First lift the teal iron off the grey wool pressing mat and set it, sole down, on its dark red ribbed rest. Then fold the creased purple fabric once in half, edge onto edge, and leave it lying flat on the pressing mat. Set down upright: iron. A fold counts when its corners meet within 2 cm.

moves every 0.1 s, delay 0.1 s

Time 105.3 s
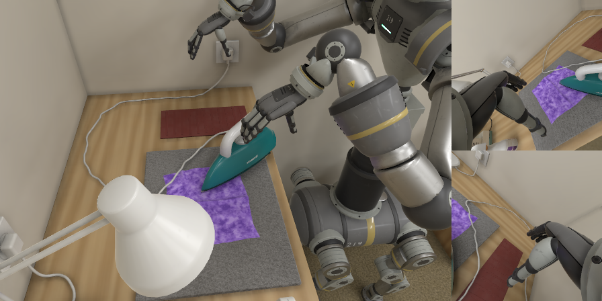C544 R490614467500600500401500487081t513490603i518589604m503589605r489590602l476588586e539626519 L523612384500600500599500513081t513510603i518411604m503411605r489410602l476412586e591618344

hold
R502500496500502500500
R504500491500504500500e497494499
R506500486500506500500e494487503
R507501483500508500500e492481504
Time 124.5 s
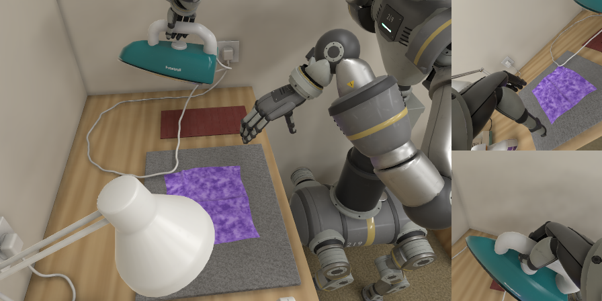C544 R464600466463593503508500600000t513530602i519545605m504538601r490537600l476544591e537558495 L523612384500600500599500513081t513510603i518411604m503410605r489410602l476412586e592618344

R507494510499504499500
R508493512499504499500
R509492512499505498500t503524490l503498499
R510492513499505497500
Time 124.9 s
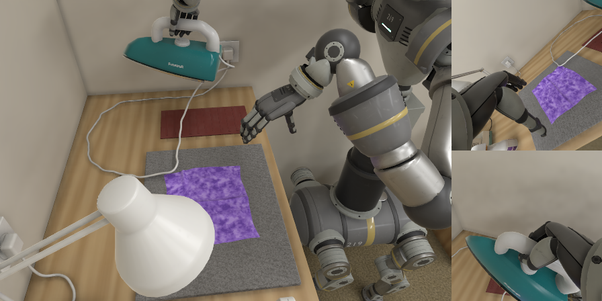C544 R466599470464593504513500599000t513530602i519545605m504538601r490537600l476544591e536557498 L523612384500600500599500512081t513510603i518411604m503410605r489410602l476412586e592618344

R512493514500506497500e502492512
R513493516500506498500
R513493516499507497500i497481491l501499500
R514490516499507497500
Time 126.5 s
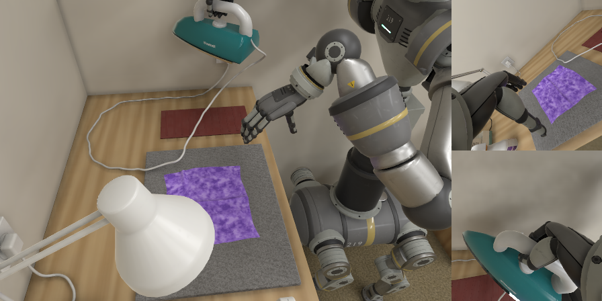C544 R492596494481598510546500589000t514529603i518545605m504538601r490537600l477545591e544542522 L523612384500600500599500512081t513510603i518411604m503410605r489410602l476412586e591618344

R515495504e510487503
R512496503e510486499
hold
R503496500
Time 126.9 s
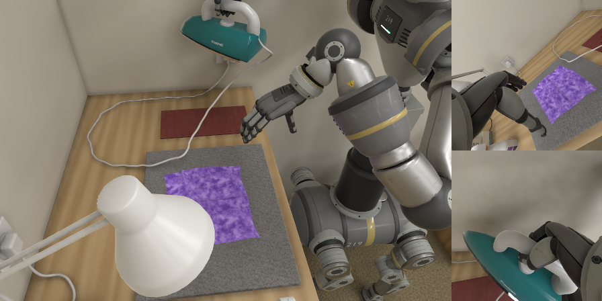C544 R497596496481598510546500589000t514529603i518545605m504538601r490537600l477544591e549537524 L523612384500600500599500512081t513510603i518411604m503410605r489410602l476412586e591619344

hold
hold
hold
hold
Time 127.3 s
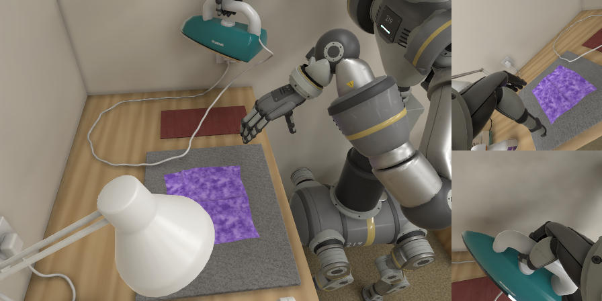C544 R497596496481598510546500589000t514529603i518545605m504538601r490537600l477544591e549537524 L523612384500600500599500512081t513510603i518411604m503410605r489410602l476412586e591619344

hold
hold
hold
Rt502524490 L499505502500503501500t500498501i500502501m500503500r500503500l500502501e505500498
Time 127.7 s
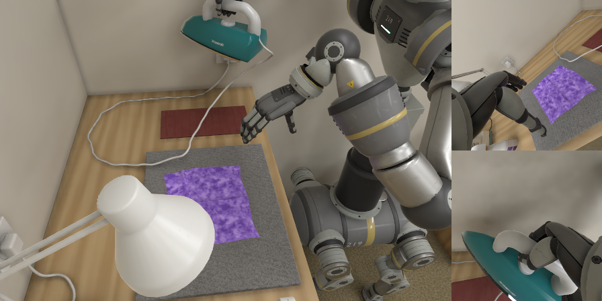C544 R497596496481598510546500589000t514529603i518545605m504538601r490537600l477544591e549537524 L523612384500600500599500512081t513510603i518411604m503410605r489410602l476412586e591619344

L497510505501505503500t500496501i500505501m500505500r500505500l500503502
L496513508502507503500t500496501m500505500r500505500e510505498
L495515510502509504500t500495500i500505500m500505500r500505500
L494517513502510504500t500495501i500502500m500501500r500504500l500504502
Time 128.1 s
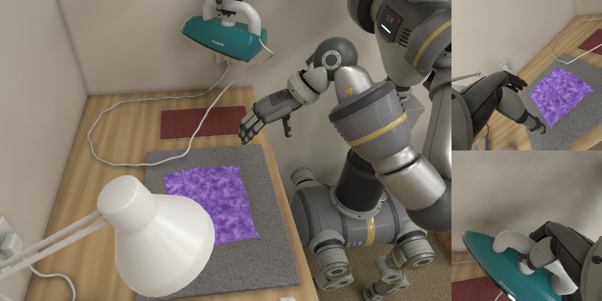C544 R497596496481598510546500589000t514529603i518545605m504538601r490537600l477544591e549536524 L521616386497600502600503504078t513506604i518416605m503416605r490415602l476415587e595621343

L493518516502511505500t500484501i500507501m500504500
L490518519502512505500t500499500i500501500m500501500l500501501
L489517521502513506500t500492500i500505500m500503500l500501500
L488517524503513506500t500506499i500498499m500501500
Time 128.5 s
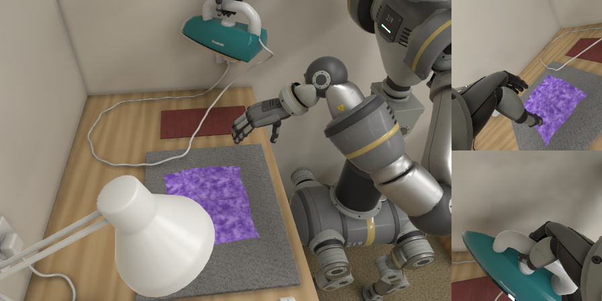C544 R497596496481598510546500589000t514529603i518545605m504538601r490537600l477544591e549536524 L516624394490599506599510487065t513497605i518421606m503419605r490418602l476418589e596627346

L487517527503514506500
L486517531502515507500i500497500
L485516534503515507500
L485516536503515506500
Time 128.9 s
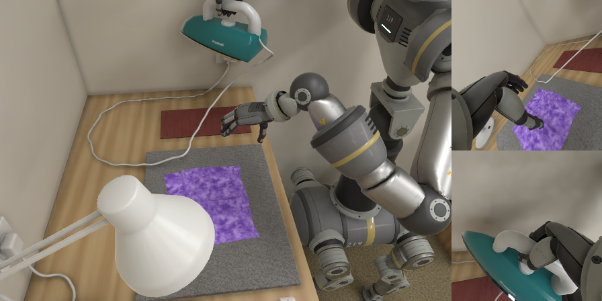C544 R497596496481598510546500589000t514529603i518545605m504538601r490537600l477544591e549536524 L511631405484598511593519469069t513501605i518419605m503420605r490419602l477421590e594632350

L485515538503515507500
L485513538503515507500
L486512537503515507500
L487511536503514507500
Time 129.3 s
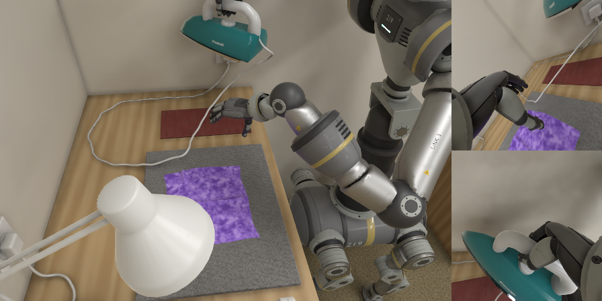C544 R497596496481598510546500589000t514529603i518545605m504538601r490537600l477544591e549536524 L504637422478595520581529450070t513502604i518419605m503420605r490419602l477421590e588638359

L488510535503514506500
L489508535502514506500
L489507534502512506500
Rt501524490i498482492 L490505532502509504500
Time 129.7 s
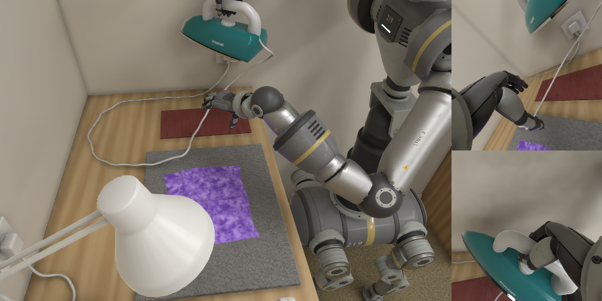C544 R497596496481598510546500589000t514529603i518545605m504538601r490537600l477544591e549536524 L497642440474592529563539433070t513502604i518419605m503420605r490419602l477421590e580642369

L492504529501505502500
L494503525501502501500
Ri499480491l502497499 L496502521
L498502517500500500500
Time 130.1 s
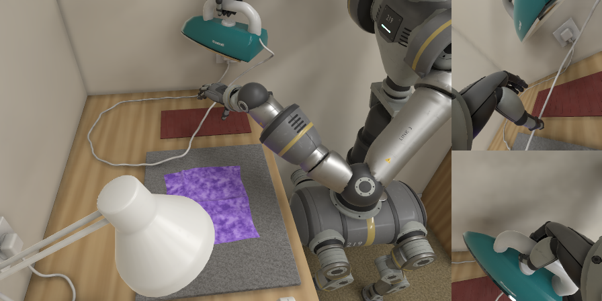C544 R497596496481598510546500589000t513529603i517546606m504538601r490537600l477544591e549536524 L493644452473591533557542430070t513502604i518419605m503420605r490419602l477421590e575643377

L498502514
L499500508
hold
L501499500
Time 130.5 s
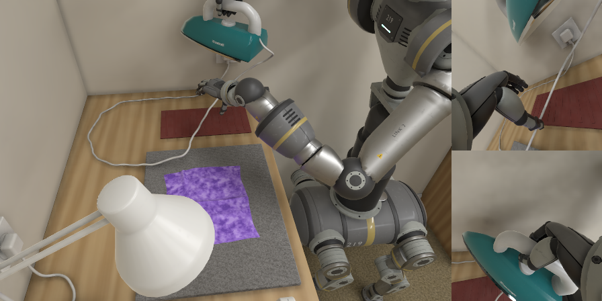C544 R497596497481598510546500589000t513529603i517545606m504538601r490537600l477544591e549536524 L492645457474591533557542430070t513502604i518419605m503420605r490419602l477421590e573644380

L501500500
hold
hold
hold
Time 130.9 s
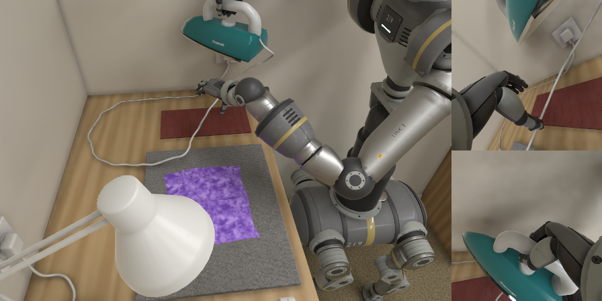C544 R497596496481598510546500589000t513529603i517545606m504538601r490537600l477544591e549536524 L492645457473591533557542430070t513502604i518419605m503420605r490419602l477421590e573644380

L502499499
hold
Rl501497499
hold
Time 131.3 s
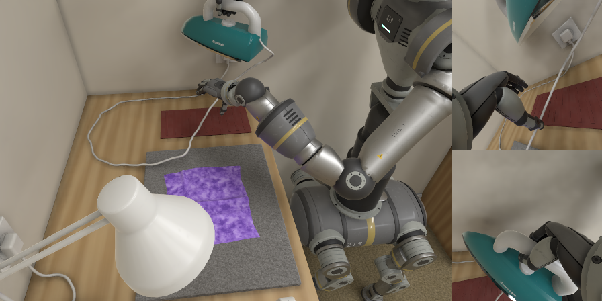C544 R497596496481598510546500589000t513529603i517545606m504538601r490537600l477544591e549536524 L492645457473591533557542430070t513502604i518419605m503420605r490419602l477421590e574644380

hold
hold
L500502503t500496500i500503500m500504500r500504500l499500500
L499504506i500501500m500501500r500505500
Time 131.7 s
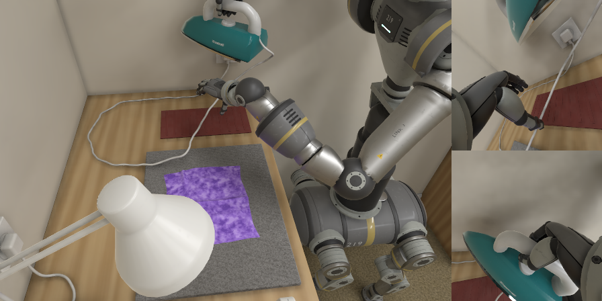C544 R497596496481598510546500589000t513529603i517545606m504538601r490537600l476543591e549536524 L492645457473591533557542430068t513501605i518420605m503421605r490420602l477422591e573644380

L498506508t500486501i500507501m500504500
L497508510t500499500i500502500m500502500l500499500
L497511511t500494500i500503500m500502500
L496514512t500505499i500499499
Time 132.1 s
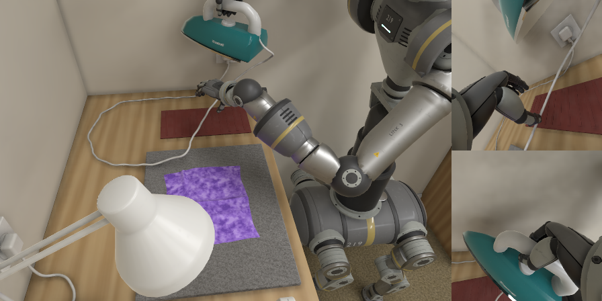C544 R497596496481598510546500589000t513529603i517545606m504538601r490537600l476543591e549536524 L491648461474591533557542430057t513494605i518424606m504424605r490423602l477423591e573645383

L496516513
L496517513
L496517512
L496517510
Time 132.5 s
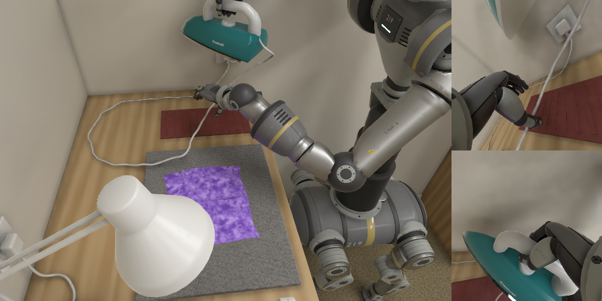C544 R497596496481598510546500589000t513529603i517545606m504538601r490537600l476543591e549536524 L489656466474591533557542430061t513497604i518424605m504424605r490423602l477422591e572647388

L497515508500500501500
L498512505
L499507502
hold
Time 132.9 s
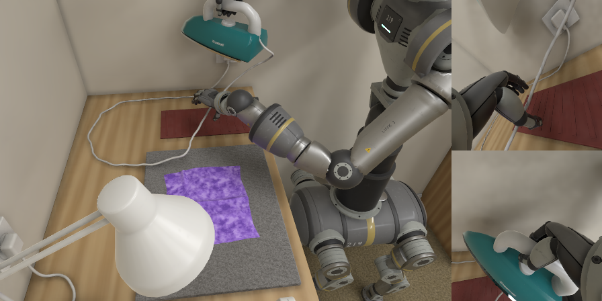C544 R497596496481598510546500589000t513529603i517545606m504538601r490537600l476543591e549536524 L487662469473591533557542430061t513497604i518424605m504424605r490423602l477422591e572648392

Rt502523491l501497499
hold
Lt500497500i500503500m500502500r500502500l500501500
Lt500494500i500506500m500505500r500505500l500504501
Lt500494500i500506500m500505500r500505500l500505501
Lt500494500i500506500m500505500r500505500l500507501
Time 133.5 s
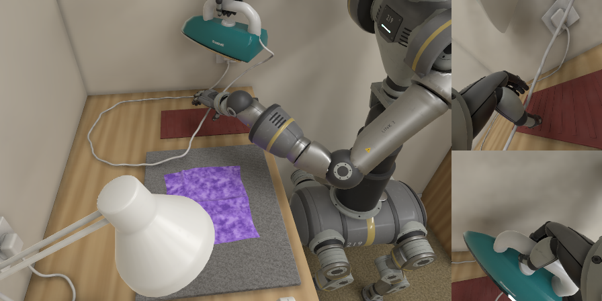C544 R497596496481598510546500589001t513529603i517545606m504538601r490537600l476543591e549536524 L487662469473591533557542430054t513494604i518428605m504427605r490427602l477425591e572648392

Lt500495500i500506500m500505500r500505500
Lt500495500i500505500m500505500r500505500l500505500
Lt500496500i500505500m500505500r500505500l500504500
Lt500496500i500505500m500505500r500505500l500504500
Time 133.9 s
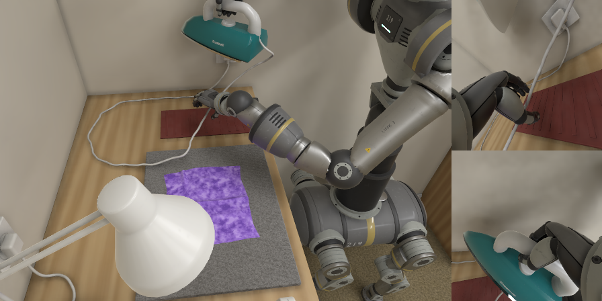C544 R497596496481598510546500589001t513529603i517545606m504538601r490537600l476543591e549536524 L487662469473591533557542430040t513487604i518435605m504434605r490434602l477433592e572648392

Lt500496500i500504500m500505500r500505500l500504500
Lt500496500i500504500m500505500r500505500l500504500
Lt500496500i500504500m500505500r500505500l500504500
Lt500496500i500504500m500505500r500505500l500504500
